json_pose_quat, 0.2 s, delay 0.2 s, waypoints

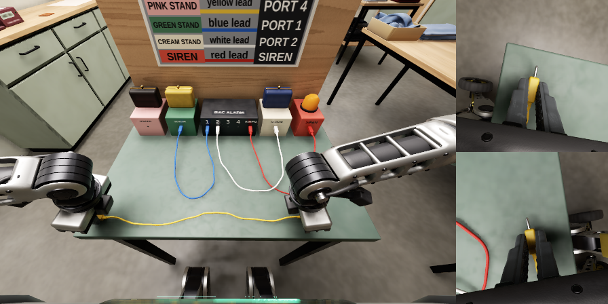R 262 -201 21, 2 -33 -94, -100 -4 0, 11. L 259 331 22, 0 35 -94, 100 -1 0, 11. Base. Head 0 50. Camera 117 0 448, 64 0 -77, 0 -100 0
{"right": {"position": [0.262, -0.201, 0.021], "rotation": [0.116, 0.709, -0.685, 0.124], "gripper": 0.011}, "left": {"position": [0.259, 0.331, 0.022], "rotation": [0.124, -0.701, -0.692, -0.125], "gripper": 0.011}, "base": [0.000, 0.000, 0.000], "head": [0.001, 0.879]}

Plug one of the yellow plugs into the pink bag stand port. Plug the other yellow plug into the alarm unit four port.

{"right": {"position": [0.273, -0.187, 0.045], "rotation": [0.116, 0.726, -0.665, 0.130], "gripper": 0.000}, "left": {"position": [0.270, 0.329, 0.046], "rotation": [0.120, -0.718, -0.673, -0.128], "gripper": 0.000}, "head": [0.000, 0.870]}
